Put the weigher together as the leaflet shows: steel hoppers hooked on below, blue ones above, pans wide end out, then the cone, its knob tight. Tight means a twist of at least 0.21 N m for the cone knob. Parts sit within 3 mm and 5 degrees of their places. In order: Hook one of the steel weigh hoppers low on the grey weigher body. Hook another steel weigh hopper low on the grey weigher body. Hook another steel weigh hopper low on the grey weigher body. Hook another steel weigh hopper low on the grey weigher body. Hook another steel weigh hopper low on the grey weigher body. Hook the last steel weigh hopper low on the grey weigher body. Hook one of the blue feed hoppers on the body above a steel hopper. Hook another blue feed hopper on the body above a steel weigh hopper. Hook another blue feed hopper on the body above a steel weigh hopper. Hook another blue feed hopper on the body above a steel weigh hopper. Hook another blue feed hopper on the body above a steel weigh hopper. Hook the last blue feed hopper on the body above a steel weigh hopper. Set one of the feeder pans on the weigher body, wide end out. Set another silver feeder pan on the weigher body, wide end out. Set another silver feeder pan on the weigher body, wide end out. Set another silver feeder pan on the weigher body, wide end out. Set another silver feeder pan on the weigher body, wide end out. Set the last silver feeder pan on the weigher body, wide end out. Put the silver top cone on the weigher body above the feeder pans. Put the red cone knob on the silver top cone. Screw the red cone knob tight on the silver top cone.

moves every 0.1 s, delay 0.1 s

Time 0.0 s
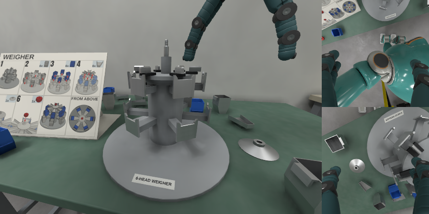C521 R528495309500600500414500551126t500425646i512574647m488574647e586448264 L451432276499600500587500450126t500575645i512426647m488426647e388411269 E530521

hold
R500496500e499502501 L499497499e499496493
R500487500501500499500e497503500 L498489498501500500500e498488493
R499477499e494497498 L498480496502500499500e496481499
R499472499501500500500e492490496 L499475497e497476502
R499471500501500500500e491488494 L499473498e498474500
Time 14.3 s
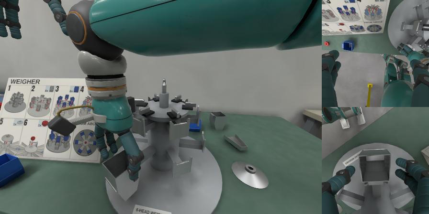C521 R476545301499600501424499565075t500453645i512546647m488546646e542481265 L433483322500600500599500484126t500575645i512426647m488426647e372444284 E530521

R517460487
R526461480
R534464474499503500500
R541468469499507500500
R546473468499510500500e549487486
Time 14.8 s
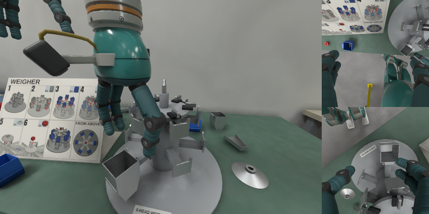C521 R489524291499600501426498568076t500453645i512546647m488546646e562473263 L433483322500600500599500484126t500575645i512426647m488426647e372444284 E530521

R549475468499511499500
R552477469499513499500e551484477
R553480470498514500500e552477471
R554481470498516500500e551478464
R554482470499516499500
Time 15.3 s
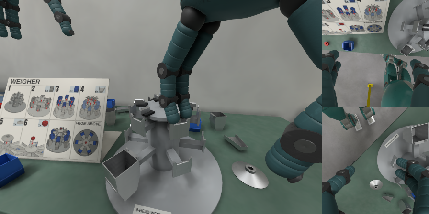C521 R516511273499600501444498583076t500453645i512546647m488546646e590463248 L433483322500600500599500484126t500575645i512426647m488426647e372443284 E530521

R555483471499517499500
R555485472498517500500
R556484472499517500500
R556485472499517500500
R556485472499518500500
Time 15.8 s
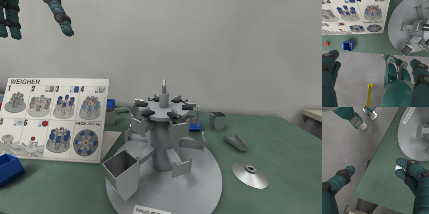C521 R546502257500600502473498596076t500453645i512546647m488546646e613458218 L433483322500600500599500484126t500575645i512426647m488426647e372444284 E530521

R555485472499517500500
R555484471499516499500
R554484471499516499500
R552484471499515500500
R550485471499513500500
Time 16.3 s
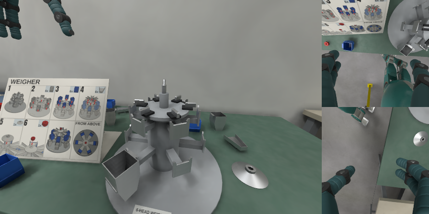C521 R577493242500600501504499600076t500453645i512546647m488546646e618451178 L433483322500600500599500484126t500575645i512426647m488426647e372444284 E530521

R546486472499512499500
R542487473499510499500
R539488474500508500500
R535489475500507500500
R532490477499505499500
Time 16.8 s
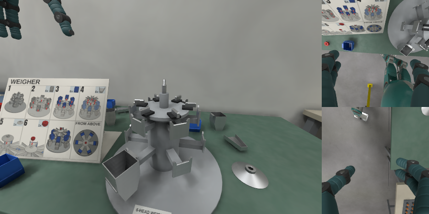C521 R600486226499600501523500597076t500453645i512546647m488546646e608442152 L433483322500600500599500484126t500575645i512426647m488426647e372444284 E530521

R528491480499503499500
R516495488
R505498496
hold
hold
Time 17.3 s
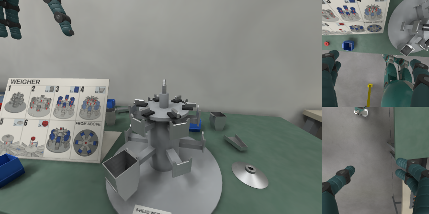C521 R610483219500600500527500596076t500453645i512546647m488546646e604440146 L433483322500600500599500484126t500575645i512426647m488426647e372444284 E530521

hold
hold
B501502497
B504506487
B507512472
B511518458
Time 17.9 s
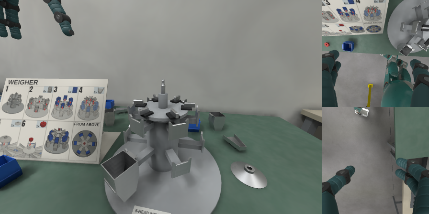C521 R610483219500600500527500596076t500453645i512546647m488546646e603440146 L433483322500600500599500484126t500575645i512426647m488426647e372444287 E530521

B515524447
B519528438
B520530431
B521531428
B521532427
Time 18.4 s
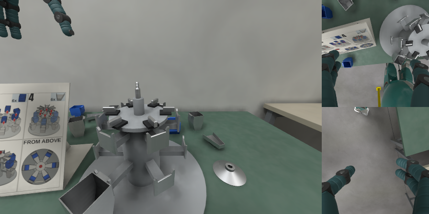C521 R610483219500600500527500596076t500453645i512546647m488546646e602440145 L433483322500600500599500484126t500575645i512426647m488426647e373444289 E530521

B520530431
B518527437
B516524445
B512519456
B508513469
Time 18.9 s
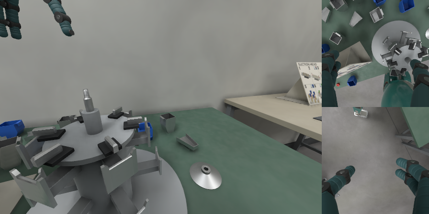C521 R610483219500600500527500596076t500453645i512546647m488546646e603440145 L433483322500600500599500484126t500575645i512426647m488426647e372444286 E530521

B504507484
hold
hold
hold
hold
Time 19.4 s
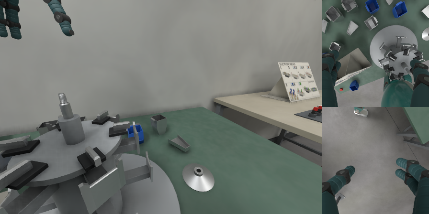C521 R610483219500600500527500596076t500453645i512546647m488546646e604440147 L433483322500600500599500484126t500575645i512426647m488426647e372444284 E530521

hold
L495510508t500496500i500504500m500504500
L490520515500502500500t500488500i500512500m500512500
L486526520500507500500t500488500i500512500m500512500
L484529523500513500500t500490500i500511500m500511500
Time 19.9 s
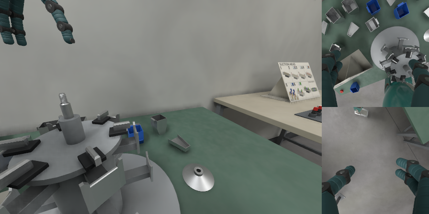C521 R610483219500600500527500596076t500453645i512546647m488546646e604440147 L430489327500600500598500481116t500567646i512434647m488434647e371444283 E530521

L482534526500518500500t500493500i500511500m500511500
L480537528501522500500t500494500i500511500m500511500
L479540530501527500500t500495500i500511500m500511500
L478542532501530501500t500494500i500504500m500504500
L479543533501530501500t500493500i500504500m500504500
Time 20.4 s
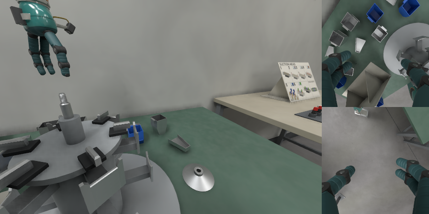C521 R610483219500600500527500596076t500453645i512546647m488546646e604440147 L420509342500600499583499444089t500556646i512450647m488450647e372446286 E530521

L479542532500530500500t500492500i500503500m500503500
L481539531500527500500t500495500i500507500m500507500
L483536529501523500500t500500499i500502500m500502500
L485533526501519500500t500500499
L486531523501515501500t500487499i500509499m500509499
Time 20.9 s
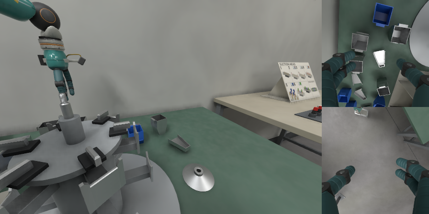C521 R610483219500600500527500596076t500453645i512546647m488546646e604440146 L409530359500600499546499411077t500549646i512455647m488455647e379450297 E530521

L488530521501509501500t500498500i500499500m500499500e513509519
L489528518
L492525514
L494525508
L498514504
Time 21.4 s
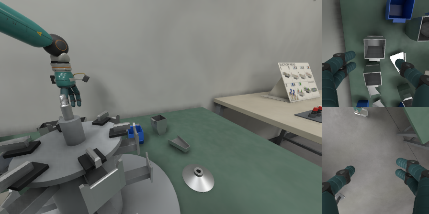C521 R610484219500600500527500596076t500453645i512546647m488546646e604440147 L404547369500600500536500407075t500547645i512455647m488455647e385457305 E530521

L500504501
hold
hold
L502508499500499500500t500496500i500504500m500504500
L504517498500498500500i500505500m500505500
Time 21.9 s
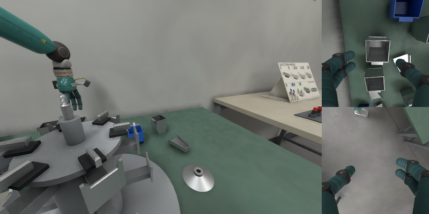C521 R610483219500600500527500596076t500453645i512546647m488546646e604440146 L404549370500600500537500407076t500547645i512455647m488455647e385458305 E530521

L504523498500497500500t500496500
L504524499t500495500i500505500m500505500
L502522500t500495500i500505500m500505500
L500520500t500495500i500505500m500505500
L500512499t500495500i500505500m500505500
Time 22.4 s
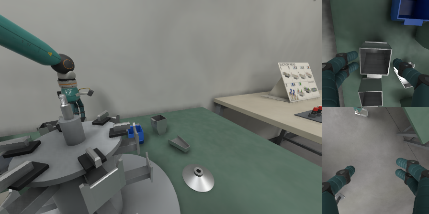C521 R610483219500600500527500596076t500453645i512546647m488546646e604440146 L405561369500600500539500408061t500540645i512462647m488462647e388464308 E530521

Lt500495500i500505500m500505500
L500500500t500495500i500505500m500505500
Lt500495500i500499500m500500499
Lt500494499i500505499m500505499
Lt500487497i500510498m500510498
Lt500482495i500515496m500515497
Lt500483496i500514497
L500497500t500482496i500515497m500515497
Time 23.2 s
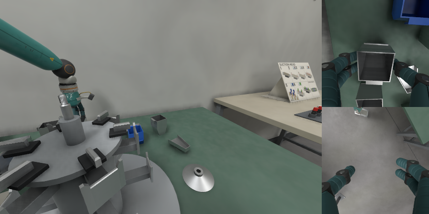C521 R610483219500600500527500596076t500453645i512546647m488546646e604440146 L405564369500600500539500408051t500534645i512466646m488466646e388464309 E530521

L501486500
L502473500
L504464499
L508460497
L517459494
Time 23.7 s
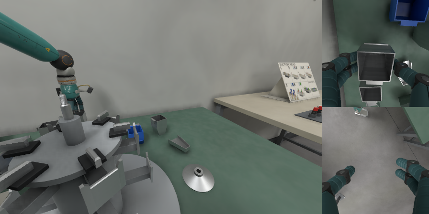C521 R610483219500600500527500596076t500453645i512546647m488546646e604440146 L406551368500600500539500408051t500534645i512466646m488466646e385457305 E530521

L526461490
L538467485
L549476481e503490501
L555485479500501499500e509492507
L557490477
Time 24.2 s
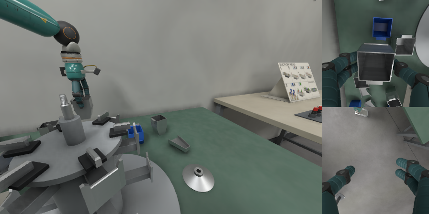C521 R610483219500600500527500596076t500453645i512546647m488546646e605440147 L426534361499600500539501408051t500534645i512466646m488466646e385451303 E530521

L558493475
L558495474500501500500
L557497474
L557497475499501499500e528498518
L557497474499501499500
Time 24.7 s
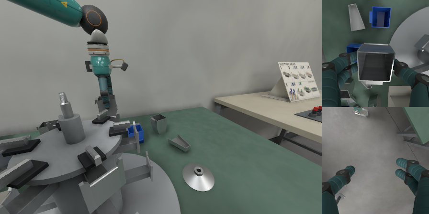C521 R610483219500600500527500596076t500453645i512546647m488546646e604440147 L457531347499600501537501407051t500534645i512466646m488466646e397450312 E530521

L556498473500501500500
L554500472500501500500
L552499473e540500515
L548500472500501499500e540498512
L542502472
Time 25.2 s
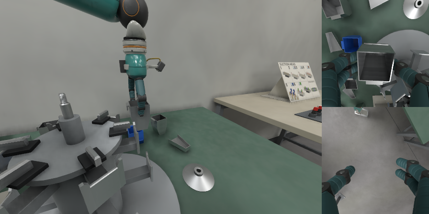C521 R610483219500600500527500596076t500453645i512546647m488546646e604440146 L486531331499600501536501407051t500534645i512466646m488466646e418451321 E530521

L536505470500501500500
L530506468
L517508467
L505511467
L499515471
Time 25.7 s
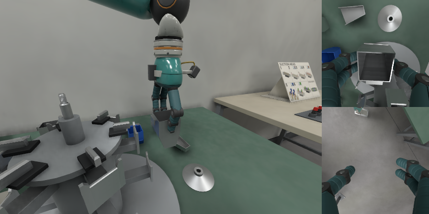C521 R610483219500600500527500596076t500453645i512546647m488546646e604440147 L501534314499600501535502406051t500534645i512466646m488466646e432453323 E530521

L497517476499501499500e507506501
L497519484
L498518491
L499512495
hold
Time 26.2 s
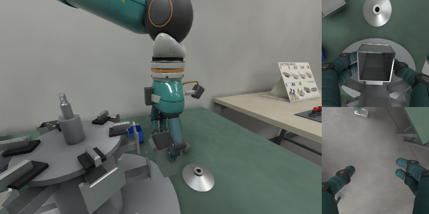C521 R610483219500600500527500596076t500453645i512546647m488546646e604440146 L500544305499600501534501406051t500534645i512466646m488466646e434457324 E530521

hold
hold
L496502499500499501500
L493506497500498502500
L494508497
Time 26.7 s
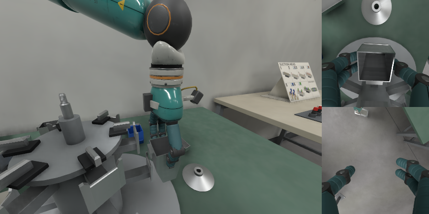C521 R610483219500600500527500596076t500453645i512546647m488546646e604440147 L498546304498600501536501407051t500534645i512466646m488466646e434458324 E530521

L498507499
L499507500
L499508500
L500509500
L500508500
